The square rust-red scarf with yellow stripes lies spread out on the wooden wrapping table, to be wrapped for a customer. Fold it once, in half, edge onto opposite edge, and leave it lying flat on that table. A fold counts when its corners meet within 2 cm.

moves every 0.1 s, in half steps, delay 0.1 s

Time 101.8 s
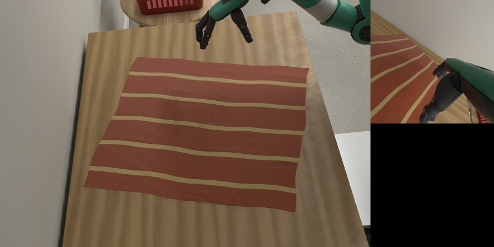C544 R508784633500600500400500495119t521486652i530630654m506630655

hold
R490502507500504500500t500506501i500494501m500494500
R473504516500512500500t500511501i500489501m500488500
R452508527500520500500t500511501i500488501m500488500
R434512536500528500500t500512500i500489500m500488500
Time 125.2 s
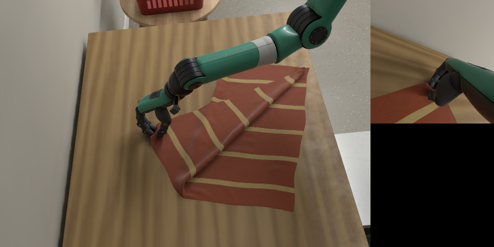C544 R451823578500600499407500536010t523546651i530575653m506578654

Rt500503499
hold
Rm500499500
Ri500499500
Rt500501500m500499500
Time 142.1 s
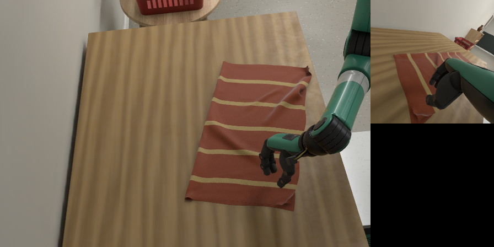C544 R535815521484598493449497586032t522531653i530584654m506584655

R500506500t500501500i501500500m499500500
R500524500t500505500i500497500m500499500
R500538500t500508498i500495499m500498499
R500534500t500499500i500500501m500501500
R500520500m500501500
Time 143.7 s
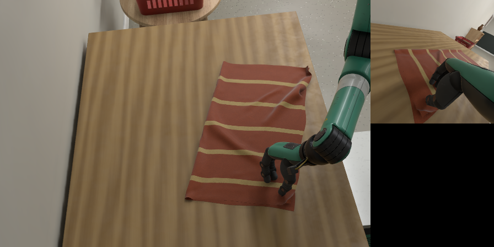C544 R535822519484598494449497586037t521530653i530586655m506587655

R504504496t500498500i500501500m500505501
R504504496498500498500t500493500i500506500m500510500
R504504496t500498500i500501500m500505501
R504504496t500494500i500506500m500509500
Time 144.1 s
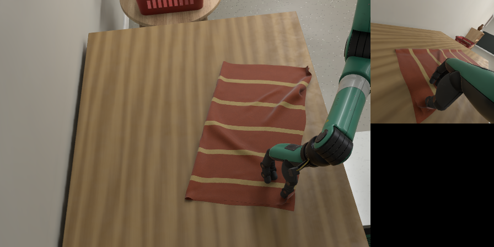C544 R536822518484598493449497586045t521526654i530590655m506593655

R504504496t500498500i500502500m500505501
R504504496t500493500i500507500m500509500
R504504496t500498500i500502500m500505501
R504504496t500493500i500507500m500509500
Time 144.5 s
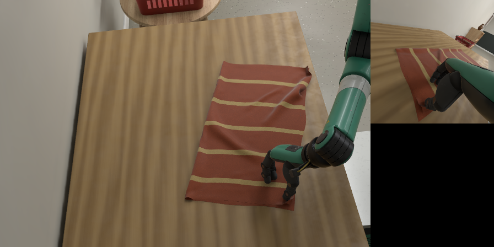C544 R537822517484599493449498586055t521521654i530595655m506599654

R504502496t500497500i500502500m500505501
R504504494t500490499i500507499m500510500
R504504494t501494499i500502499m500505500
R504502496t501488499i500507500m500509500
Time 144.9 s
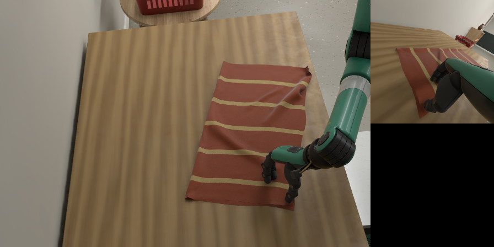C544 R537822516484599493449498586066t521516653i530600655m506605654

R504502496t500495500i500503500m500505500
R504502496t500494500i500507500m500509500
R504502496t500499501i500503500m500505501
R504502496t500496500i500507500m500508500
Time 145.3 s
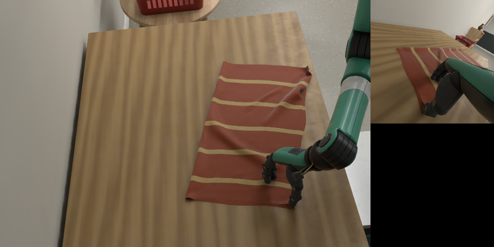C544 R538822515484599493449498586082t521507653i530607654m506612654

R504502496t500498500i500503500m500504501
R502502496t500494500i500506500m500507500
R502502498
hold
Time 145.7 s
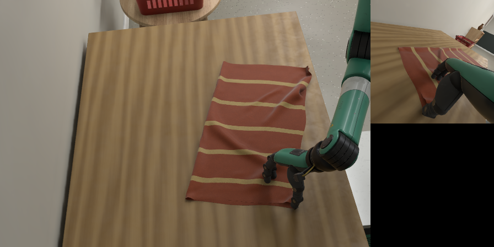C544 R539822514484599493449498586092t521503653i530613655m506619654

Rm500501501
Rm499499501
Rm499498501
Rm499497501
R500500500498498498500t500502500i499499500m500496500
R500492502498494498500m500495500
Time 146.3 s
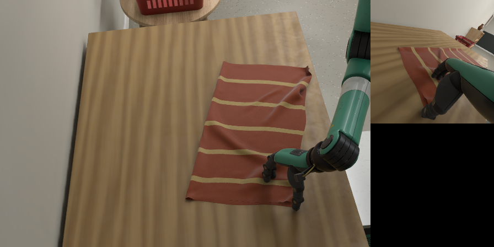C544 R539822514484599493449498586098t521499653i530616655m506620655

R502478508498490500500t500507500i500494500m500491500
R503462520498484500500t500511500i500489500m500488500
R506456528498480498500t500512500i500488500m500488500
R506464528498482498500t500512500i500489500m500488500
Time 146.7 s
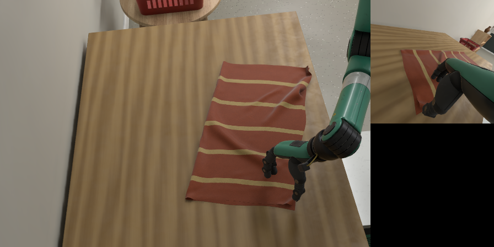C544 R539816516486599490441499581080t521508653i530607655m506609655

R503478520500488500500t500501500i500499500m500499500
R501492510t500505500i500496500m500498500
Rt500501500m500496500
R500500500500500500500t500504500m500495500
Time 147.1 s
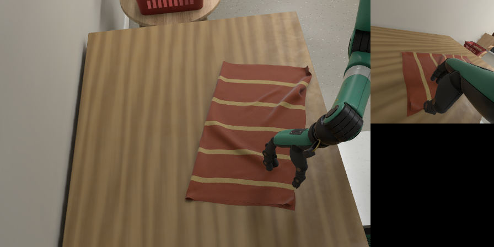C544 R540812520487599489435500576068t522514653i530602655m506603655

Ri500498500m500498500
R499498508500496500500t500503500i500496500m500497500
R498494528498490498500t500508500i500491500m500491500
R497490552498484494500t500510500i500495500m500489500
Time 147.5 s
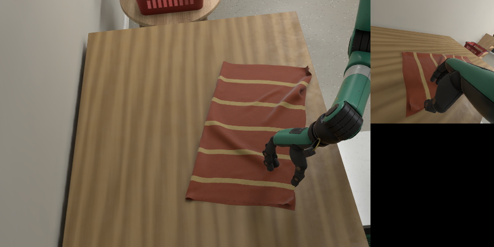C544 R540812520487599489434500575060t522518653i530597655m506599655

R497488578496476492500t500504500i500495500m500494500
R496486594496470492500t500503500i500497500m500497500
R494484601494468492500t500499500i500499500
R494486601494468492500t500504499i500497499m500497499
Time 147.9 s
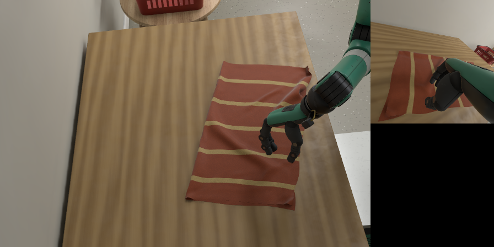C544 R540809539496598483420507560044t522525653i530589655m506589655

R496486600496470492500t500503500i500499500m500499500
R496488600496470492500t500504500i500497500m500499500
R496490600494470492500t500500501i500500501m500501500
R496492602492470493500
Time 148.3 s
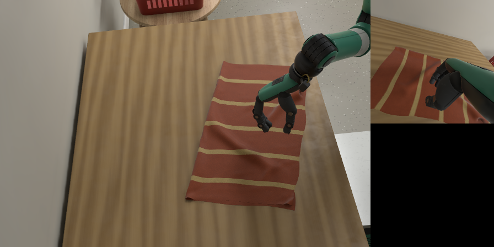C544 R539806561508597478409515538039t522528653i530587654m506588655

R496494600492470493500i500501500
R496496600492470495500
R496498596492472495500
R498498592492472495500t500500499
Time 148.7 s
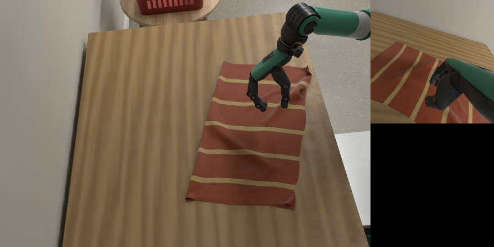C544 R539805583519595474404523514041t522527654i530588655m506588654

R500500592490472497500
R502504594490474499500
R506506596490476501500
R510508598492476500500
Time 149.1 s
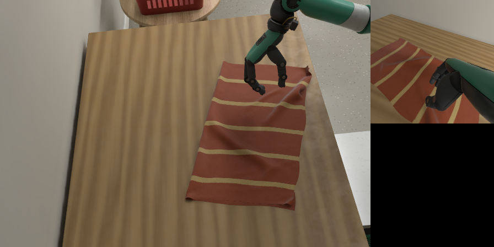C544 R539805603526592470404525492041t522527653i530588655m506588654

R516510599492476504500
R524510599493476510500
R534514596497478516500
R542516592501482520500
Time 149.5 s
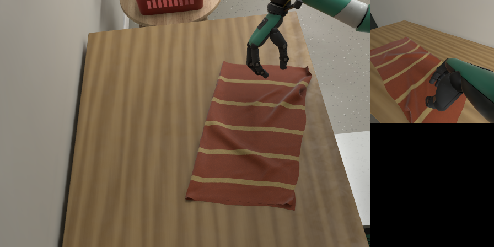C544 R544806625525591468405517473041t522527653i530588655m506588654

R551516585505484524500
R553516577508488526500
R546514557507492520500
R532512538507494514500
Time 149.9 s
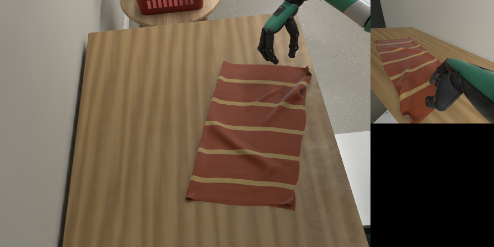C544 R554810643509595471407498464041t522527653i530588655m506588654

R517506521506496506500
R506502506504498500500
hold
R500502500
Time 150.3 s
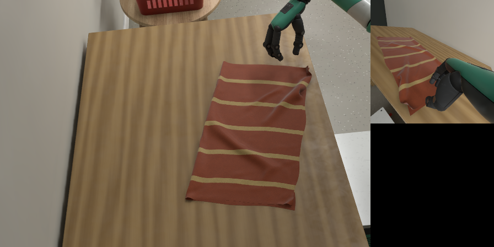C544 R557811647505596474408494462041t522527653i530588655m506588654

hold
R500502492496500498500
R501504484490498497500
R500510474484498497500
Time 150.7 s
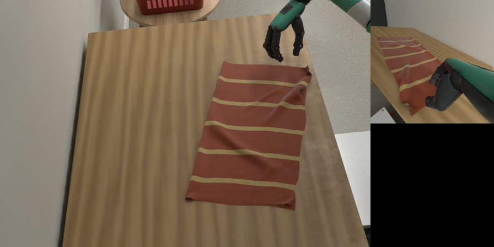C544 R557811645506596472408495461041t522527653i530588655m506588654

R502516468480498495500
R502514470482498495500
R501512480488500497500
R499506490494500498500
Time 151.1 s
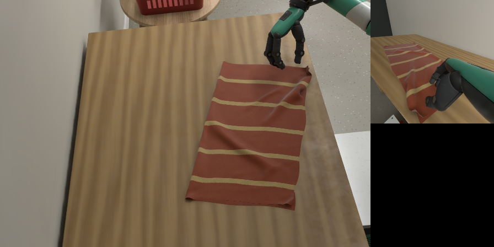C544 R557814639509592461408493461041t522527653i530588655m506588654

R500502498
hold
hold
R500520500
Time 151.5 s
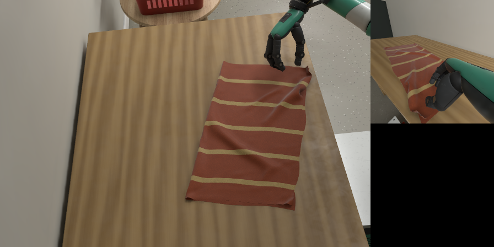C544 R557814638510590459408492461041t522527653i530588655m506588654

R500538500
R500536498
R500524500
R500512500
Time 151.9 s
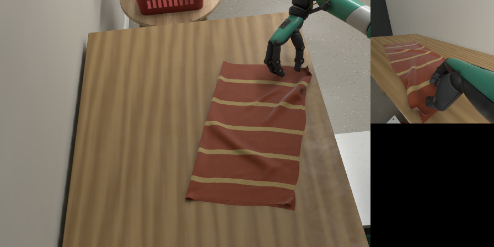C544 R557821638510590458408492461041t522527653i530588655m506588654

hold
hold
R502502502
R504502502t500498500i500503500m499503501
R504502502m499504501
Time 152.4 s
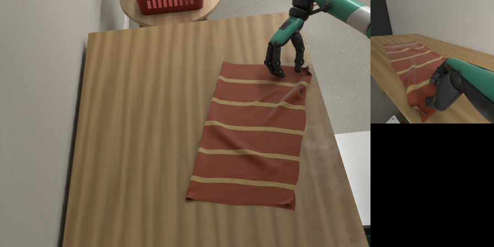C544 R557822638510590459408492461041t522527653i530588655m506589654

R506502502t500497500i500503500m499505501
R506502502500500496500t500496501i500503500m500506501
R506502502
R506502502t500496500i500504500m500507500
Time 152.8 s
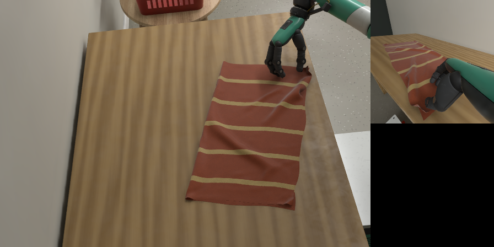C544 R558822638511590458408493461049t521523653i530592655m506593654

R506502502502500498500t500498500i500502500m499505501
R506502502t500495500i500505500m499508500
R506502502t500498500i500502500m499505501
R504504502t500494500i500506500m500509500
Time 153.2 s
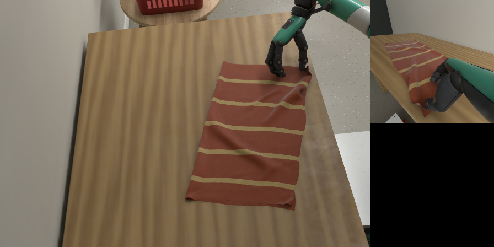C544 R560822639511591459408493461058t521519654i530597655m506599654

R504502502t500498500i500502500m500506501
R506502504500500496500t500494500i500506500m500510500
R506502502t500496500i500502500m500505501
R506502502t500492500i500506500m500508500
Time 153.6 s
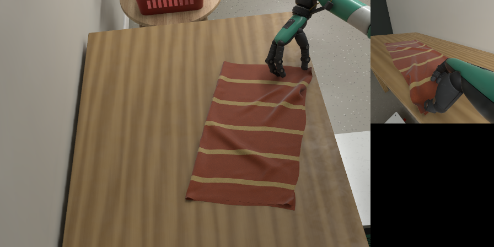C544 R561822640512590459408494461068t521515654i530601655m506606654

R506502502502500498500t500497500i500503500m499505501
R506502502t500494500i500506500m499508500
R504502502t500497500
R504502502t500494500i500506500m499509500
